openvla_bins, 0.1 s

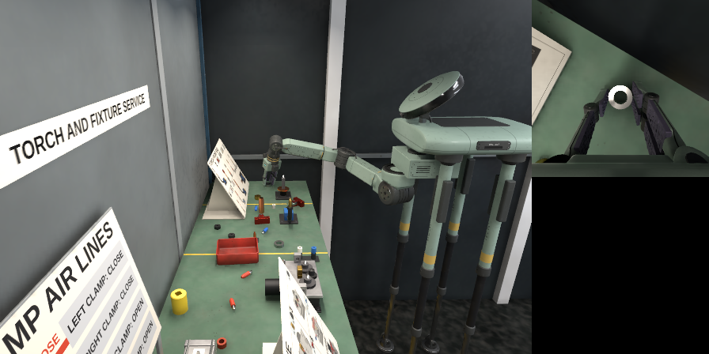R 14 24 1932, -15 79 60, 87 -18 46, 37. Base. Camera 730, -1 -94 -35

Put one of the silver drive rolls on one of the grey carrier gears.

128 123 126 128 128 128 60 128 128 128
